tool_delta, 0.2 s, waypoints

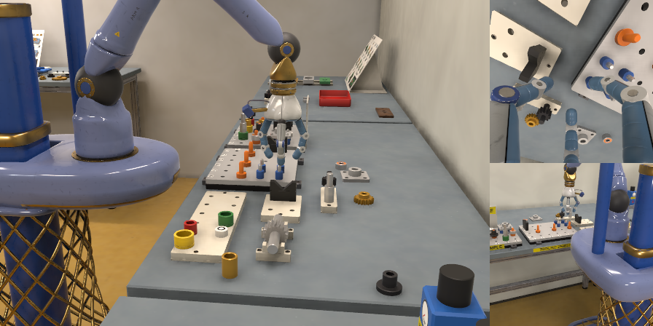R 87 359 1209, 0 100 -1, 14 1 99, 56, tips 0 -36 147, 31 18 146, -31 18 147. Base. Camera 446, 0 30 95, 100 1 0

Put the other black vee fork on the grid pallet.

R496473500499499500500t500500500i500500500m500500500 B500500500
